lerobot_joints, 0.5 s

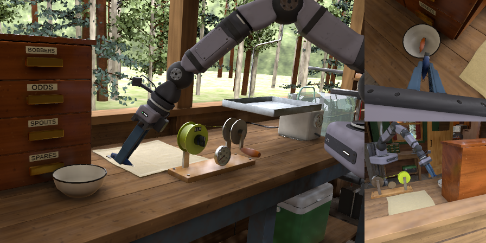R joints 5 47 86 12 15 -3, 689 -43 105, 53 1 -85, -18 -98 -12, 17. Torso joints 889. Camera 484 834 398, 5 -98 -20, -100 -7 6
{"j1.pos": 5.2, "j2.pos": 47.4, "j3.pos": 86.2, "j4.pos": 12.2, "j5.pos": 14.8, "j6.pos": -3.4, "grip.pos": 13, "t1.pos": 889.4}

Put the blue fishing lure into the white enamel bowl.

{"j1.pos": 0.5, "j2.pos": 64.7, "j3.pos": 58.0, "j4.pos": -3.6, "j5.pos": 20.4, "j6.pos": 18.9, "grip.pos": 0, "t1.pos": 889.4}
